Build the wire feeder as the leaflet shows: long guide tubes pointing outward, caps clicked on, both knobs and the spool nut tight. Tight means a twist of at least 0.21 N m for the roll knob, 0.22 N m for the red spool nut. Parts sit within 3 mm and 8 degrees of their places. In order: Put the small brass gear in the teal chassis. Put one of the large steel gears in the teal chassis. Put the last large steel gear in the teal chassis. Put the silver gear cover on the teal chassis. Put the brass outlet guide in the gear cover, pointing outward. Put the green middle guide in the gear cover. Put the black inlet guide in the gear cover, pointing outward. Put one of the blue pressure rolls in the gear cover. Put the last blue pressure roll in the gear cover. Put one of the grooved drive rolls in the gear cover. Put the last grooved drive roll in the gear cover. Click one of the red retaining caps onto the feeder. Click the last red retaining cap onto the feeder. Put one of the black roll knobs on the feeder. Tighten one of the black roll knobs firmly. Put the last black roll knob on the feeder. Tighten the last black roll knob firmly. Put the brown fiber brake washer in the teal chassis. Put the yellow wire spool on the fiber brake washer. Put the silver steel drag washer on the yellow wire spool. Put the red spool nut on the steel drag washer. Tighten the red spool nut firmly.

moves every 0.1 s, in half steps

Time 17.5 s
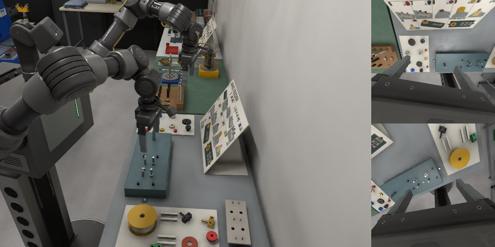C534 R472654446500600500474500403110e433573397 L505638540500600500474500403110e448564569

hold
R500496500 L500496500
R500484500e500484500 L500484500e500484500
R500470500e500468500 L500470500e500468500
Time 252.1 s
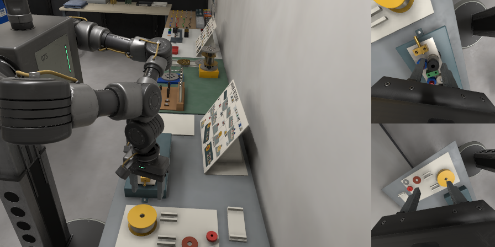C534 R476656388500600500406500533066e439564345 L462694459500600500414500552040e475600512

L498500499499398502500e501498498
L500500500499398502500
L500498500500398500500e500500500
L500500500502396501500e499496497
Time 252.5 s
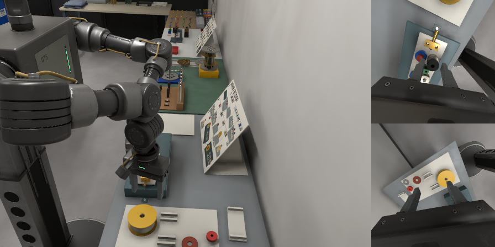C534 R476656388500600500406500533066e439564345 L462694458500600500402500479040e475600512

L500500500502398501500
L500500500500408500500
L499500502500428500500
L499500502500456500500
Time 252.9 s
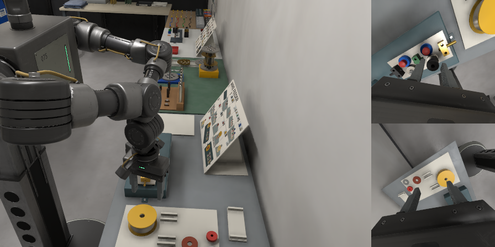C534 R475657388500600500405500533066e439564345 L462694458500600500436500423040e475603513

L500500500500480500500
hold
hold
L500500500500502500496
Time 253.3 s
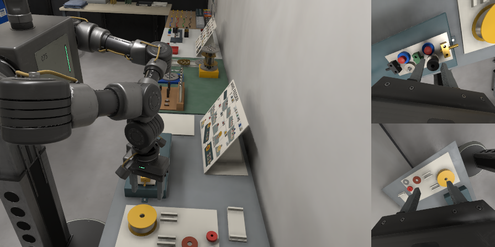C534 R475657388500600500406500533066e439564345 L462694458500600500443500418040e475604513

hold
L499500502500500500500
hold
L500500500500500500496
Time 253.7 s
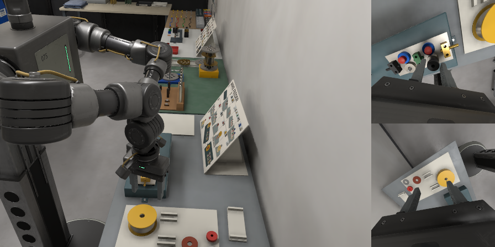C534 R476657388500600500406500533066e439564345 L462694459500600500443500418032e475604513

hold
L498500499500500500496
hold
L500500500500500500496
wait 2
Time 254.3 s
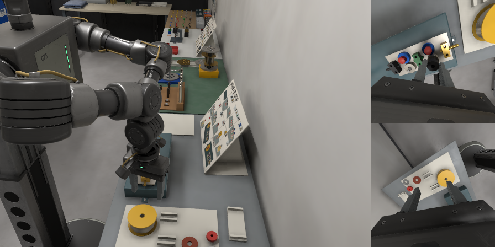C534 R475656388500600500405500533066e439564345 L462694458500600500443500418029e475604513

hold
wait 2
L498500499500514500500e501490498
L498500499500532500500
L497500501500550500500
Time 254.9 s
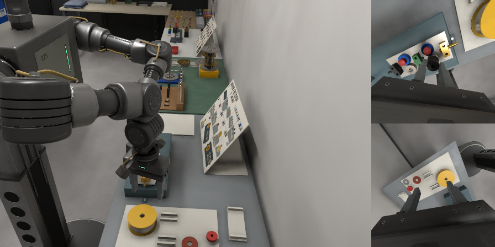C534 R476656389500600500405500533066e440564345 L462694458500600500437500422029e475602512

L497500501500562500500
L497500501500568500500
L497500501500572500500e500482494
L499500502500572500500
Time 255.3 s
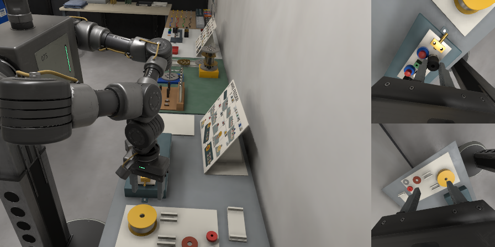C534 R476657388500600500406500533066e440564345 L462694458500600500406500465029e475599512

L499500502500570500500
L499500502500572500500
L499500502500570500500e499478489
L499500502500570500500
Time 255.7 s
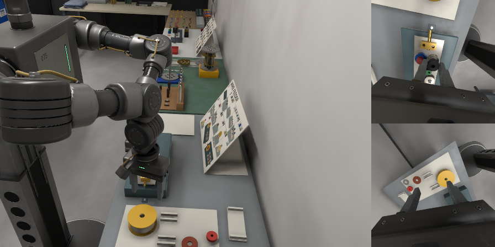C534 R476657388500600500406500533066e440564345 L462694458500600500401500517029e475596510

L499500502500570500500
L499500502500570500500
L499500502500570500500
L499500502500570500500e498478487
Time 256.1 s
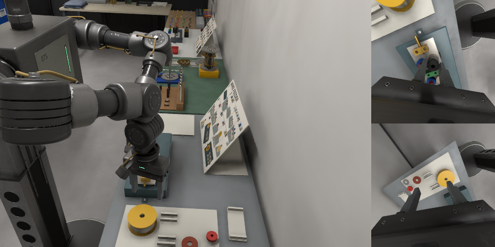C534 R476657388500600500406500533066e439564345 L462694459500600500423500563029e475592509

L499500502500570500500
L500500500500570500500
L500500500501570498500e499504497
L500500500501572498500
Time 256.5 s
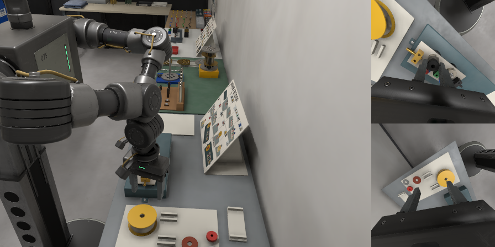C534 R475657388500600500406500533066e440564345 L462694459500600500459500591029e474589507

L500500500500572500500
L500500500500570500500e501496498
L499500502500570500500e503506505
L499500502500570500500
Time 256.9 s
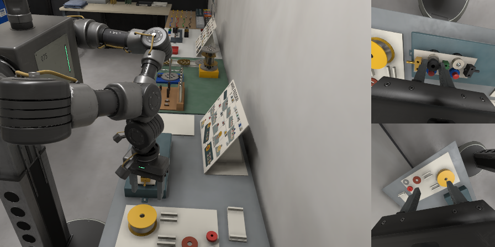C534 R475657388500600500405500533066e440564345 L462694459500600500517500599029e474589507

L499500502500570500500e502500501
L500500500500570500500e503508503
L498500499500570500500
L498502499500570500500e501502498
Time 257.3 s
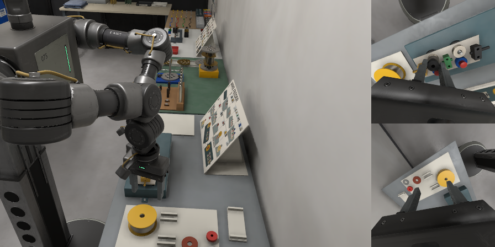C534 R476657388500600500406500533066e439564345 L462694459500600500563500577029e474589507

Re500500500 L498502499500570500500e501504503
L498502499500570500500
L498502499499572502500
L498502499499572502500e501504503
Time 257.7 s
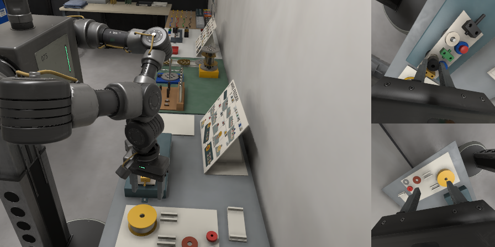C534 R476656389500600500405500533066e439564345 L462695459500600500594500535029e474588506

L500502500500570500500
L500502500500570500500e501498498
L500502500500570500500e503510503
L500502500500570500500
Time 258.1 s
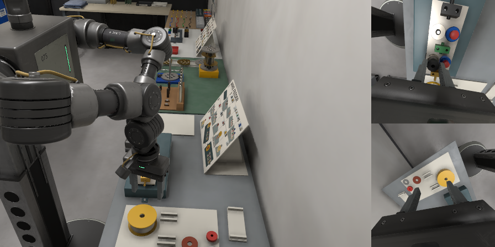C534 R475656388500600500405500533066e439564345 L462695459500600500599500483029e474589507

L498502499500570500500
Re500498500 L498502499500572500500e501506503
L498502499500572500500
L498502499499570502500
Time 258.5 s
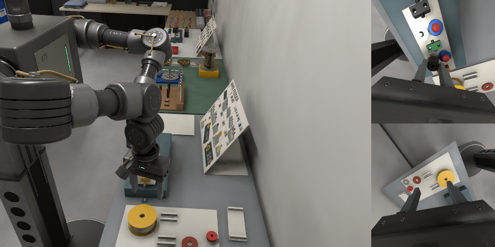C534 R476657388500600500406500533066e439564345 L462695459500600500577500436029e474589507

L498502499499570502500e502500501
Re500500500 L498502499500570500500e503510505
L498502499500570500500
L498502499500570500500
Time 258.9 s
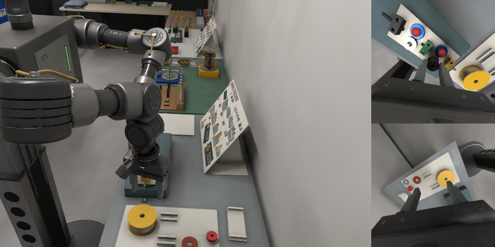C534 R476656389500600500405500533066e439564345 L462695459500600500535500406029e474589506

L498502499500568500500
L498502499500556500500
L498502499499540502500
L497502501499522502500
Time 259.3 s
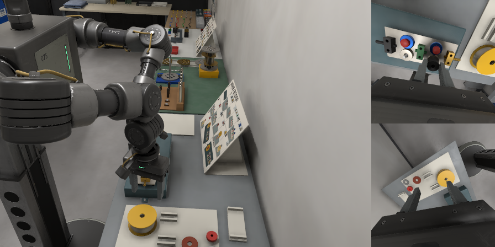C534 R475657388500600500406500533066e440564345 L462695458500600500495500400029e473586505

hold
hold
L498502499500500500500
hold
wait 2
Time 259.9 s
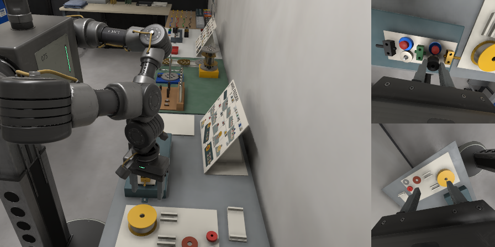C534 R476657388500600500405500533066e439564345 L462695458500600500491500400029e473586505

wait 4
L497502501500498500515
L497502501500498500511
hold
L500500500
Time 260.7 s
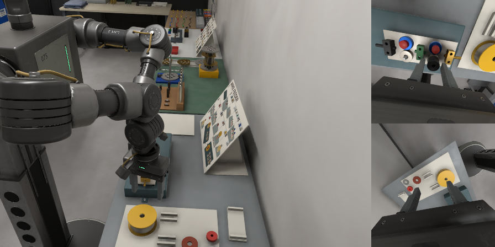C534 R476657388500600500406500533066e439564345 L462695459500600500491500400040e473586505

L502498501500496500500
L500498500500488500500
L500500500500476500500
L500500500500462500500
